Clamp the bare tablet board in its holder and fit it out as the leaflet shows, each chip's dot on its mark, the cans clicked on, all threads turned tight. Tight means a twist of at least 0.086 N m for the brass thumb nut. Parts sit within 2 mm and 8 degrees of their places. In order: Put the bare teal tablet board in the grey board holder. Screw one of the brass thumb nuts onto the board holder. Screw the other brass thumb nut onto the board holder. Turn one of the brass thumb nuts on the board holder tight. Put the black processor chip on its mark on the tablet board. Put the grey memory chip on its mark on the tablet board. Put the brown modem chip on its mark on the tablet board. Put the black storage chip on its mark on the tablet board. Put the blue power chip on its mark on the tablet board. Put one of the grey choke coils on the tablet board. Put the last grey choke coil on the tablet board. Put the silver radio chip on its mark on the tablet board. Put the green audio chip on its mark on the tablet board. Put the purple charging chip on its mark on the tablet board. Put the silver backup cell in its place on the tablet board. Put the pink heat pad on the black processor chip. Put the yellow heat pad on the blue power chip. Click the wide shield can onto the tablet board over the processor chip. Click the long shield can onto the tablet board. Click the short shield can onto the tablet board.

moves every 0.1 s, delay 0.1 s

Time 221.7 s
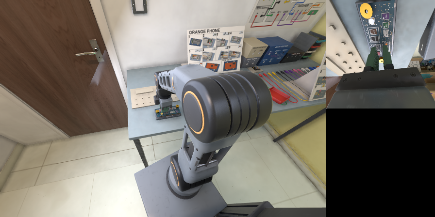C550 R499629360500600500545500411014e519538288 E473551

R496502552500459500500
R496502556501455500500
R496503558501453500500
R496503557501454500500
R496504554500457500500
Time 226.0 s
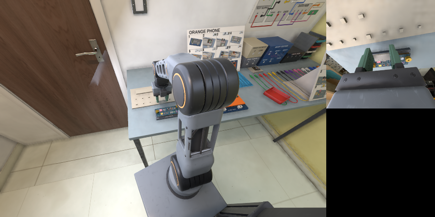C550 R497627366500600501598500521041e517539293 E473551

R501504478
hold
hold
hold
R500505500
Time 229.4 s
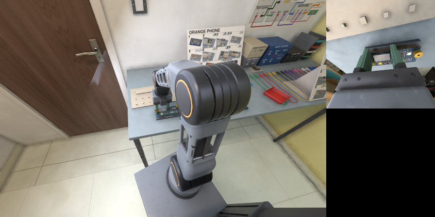C550 R497631361500600500598500520047e518538290 E473551

R516496523500500500508
R522499533500500500500
R525500537
R528501543
R530502545500499500500
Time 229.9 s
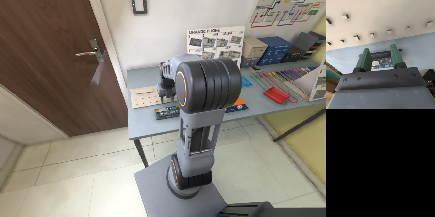C550 R507629375500600500598500521055e518541302 E473551

R532503546
R531503545
R529503543
R527503541
R524504536501499499500
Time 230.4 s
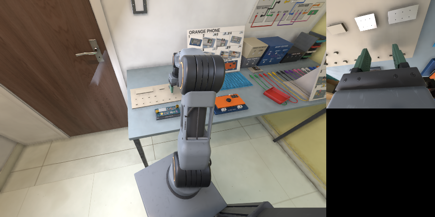C550 R523631398499600499598501522055e523550321 E473551

R520504529
R511502516
R504500506
hold
hold
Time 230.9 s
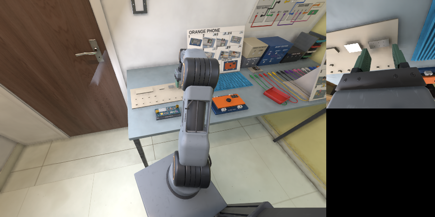C550 R530632408500600500597500523055e525555328 E473551

R499505500
R499509500
R499509500
R500505500
hold
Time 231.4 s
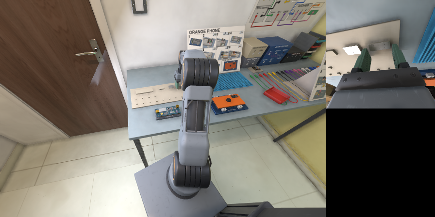C550 R530635408500600500597500523055e525556328 E473551

hold
hold
R500500500500500500489
hold
hold
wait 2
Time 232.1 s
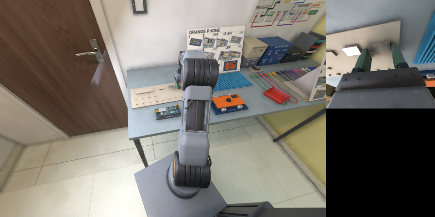C550 R530635408500600500597500523047e525556328 E473551

hold
R500500500500500500496
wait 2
R500492500
R499485497
R493486485
R486492471500501500500
R481494458
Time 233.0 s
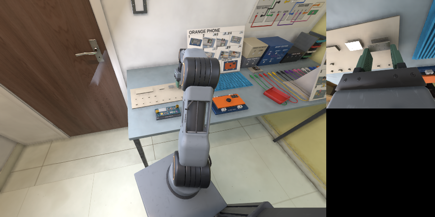C550 R528631404500600500597500522047e523551322 E473551

R478494450
R475495445
R474496442
R473496440499501501500
R473497440
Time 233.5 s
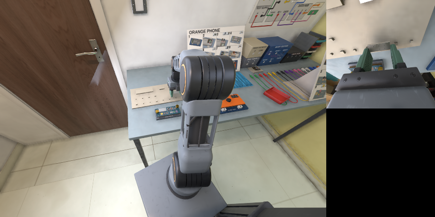C550 R515628377500600501598499522047e520540297 E473551

R474498443
R476499446
R479501453
R483503463499501500500
R490502478
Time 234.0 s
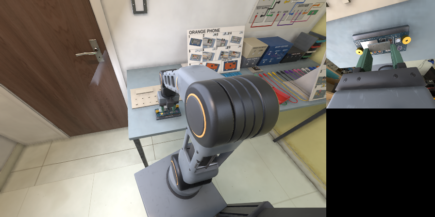C550 R503628350500600501598500521047e522537276 E473551

hold
R500500500
hold
R500501500
R500505500
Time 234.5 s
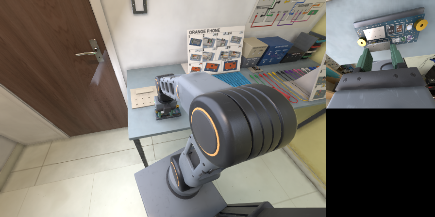C550 R501628346500600500598500520047e523537275 E473551

R499510499500500500492
R499510500
R500506500
hold
hold
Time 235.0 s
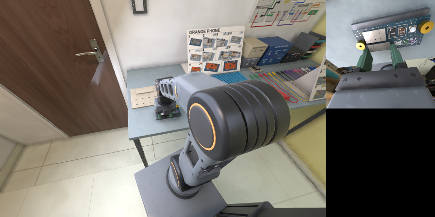C550 R501631346500600500598500520047e522537276 E473551

hold
hold
R500503500
R500504500
R500504500
hold
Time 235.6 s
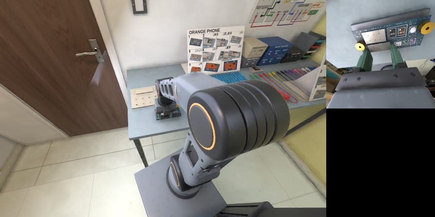C550 R501632346500600500598500520047e522537277 E473551

hold
R500501500
R500499500
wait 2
R499499500500500500514
R499499500500500500506
R500500500
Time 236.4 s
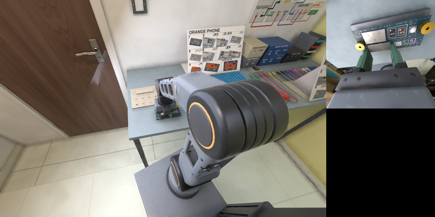C550 R501632346500600500598500520047e522537277 E473551

hold
hold
hold
hold
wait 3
R500486500
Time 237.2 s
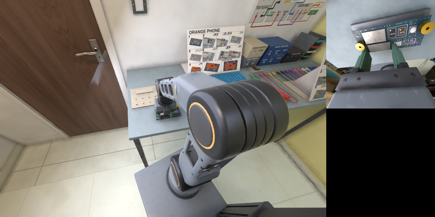C550 R501632346500600500598500520053e522537277 E473551

R500474502500501500500
R503476515500509500500
R506489530500519500478
R509498543500529500500
R511500550500535500500
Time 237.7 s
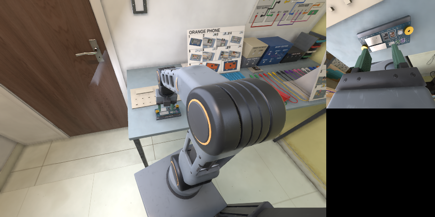C550 R503623357500600500600500496051e521537282 E473551

R512503557500540500500
R512506560500543500500
R512508561501545500500
R513510561501545500500
R512511557501543499500
